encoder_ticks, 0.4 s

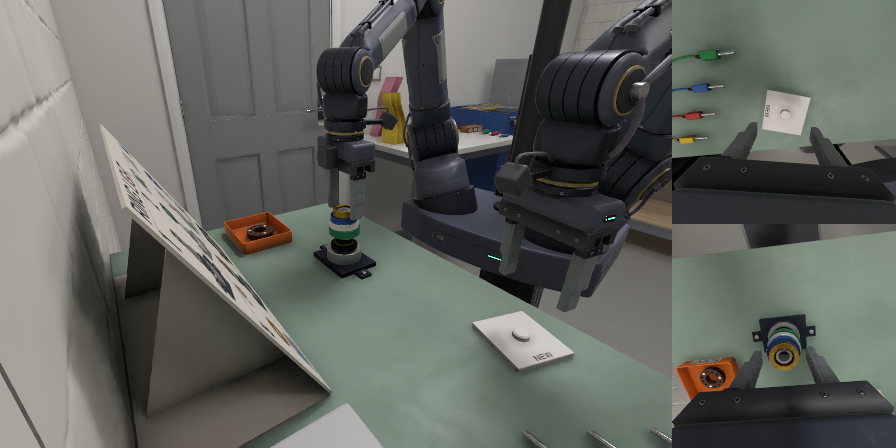R joints -42 32 -33 95 -3 62 24, 464 -118 994, 0 0 -100, 18 98 0, 62. L joints -11 22 -4 102 -22 61 -2, 444 204 980, 0 0 -100, -35 -94 0, 75. Torso joints 504. Base. Camera 875 302 1223, -62 -67 -41, -73 68 0
1567,2416,1668,3124,2019,2753,2324,62,1927,2296,2002,3208,1802,2738,2022,75,504,0,0,2048

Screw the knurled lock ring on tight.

1567,2417,1668,3122,2019,2754,2324,52,1927,2296,2002,3208,1802,2738,2022,75,504,0,0,2048
